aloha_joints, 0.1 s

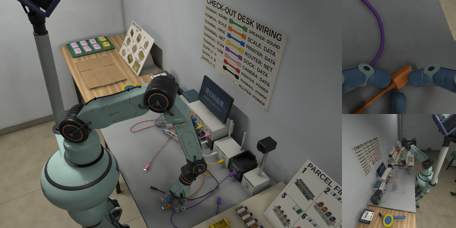R joints 37 54 106 -22 45 -138, 244 -288 9, -51 1 -86, -42 87 26, 24, tips 0 -20 132, 17 10 133, -17 10 132. Torso joints 322. Base. Camera -78 -919 1112, 36 68 -63, 88 -47 0
[0.645, 0.936, 1.841, -0.379, 0.786, -2.404, 0.17, 0.000, -0.020, 0.132, 0.017, 0.010, 0.133, -0.017, 0.010, 0.132, 0.322, 0.000, 0.000, 0.000]

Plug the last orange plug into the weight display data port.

[0.650, 0.949, 1.815, -0.348, 0.803, -2.396, 0.17, 0.000, -0.020, 0.133, 0.017, 0.010, 0.133, -0.017, 0.010, 0.132, 0.322, 0.000, 0.000, 0.000]
